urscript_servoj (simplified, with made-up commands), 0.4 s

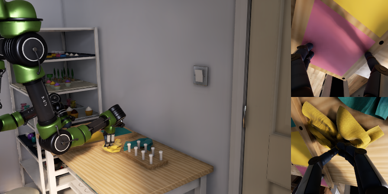R joints -13 7 94 51 -81 113, 506 -2 808, 0 26 -97, -15 -96 -26, 0, tips 0 -8 145, 12 2 146, -12 3 146. L joints 7 -20 126 -142 93 -69, 348 184 810, 0 1 -100, 36 -93 -1, 126, tips 0 74 143, 12 -72 145, -12 -73 144. Torso joints 600. Base. Camera -203 -1303 1383, 59 78 -21, 80 -60 -3
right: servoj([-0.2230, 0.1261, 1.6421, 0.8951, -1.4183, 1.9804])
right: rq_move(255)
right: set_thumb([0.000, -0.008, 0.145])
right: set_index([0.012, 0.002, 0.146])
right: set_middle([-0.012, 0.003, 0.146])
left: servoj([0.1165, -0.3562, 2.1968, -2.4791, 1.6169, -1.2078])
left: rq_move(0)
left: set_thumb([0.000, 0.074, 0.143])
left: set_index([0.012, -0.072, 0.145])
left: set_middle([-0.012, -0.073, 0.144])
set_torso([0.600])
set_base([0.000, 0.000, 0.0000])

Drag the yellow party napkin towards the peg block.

right: servoj([-0.2266, 0.1373, 1.6305, 0.8941, -1.4178, 1.9813])
right: set_thumb([0.000, 0.022, 0.125])
right: set_index([0.012, -0.021, 0.132])
right: set_middle([-0.012, -0.021, 0.132])
left: servoj([0.1332, -0.3578, 2.1542, -2.4674, 1.5915, -1.2386])
left: rq_move(23)
left: set_thumb([0.000, 0.068, 0.146])
left: set_index([0.012, -0.067, 0.147])
left: set_middle([-0.012, -0.067, 0.147])
set_torso([0.599])
set_base([0.000, 0.000, 0.0003])
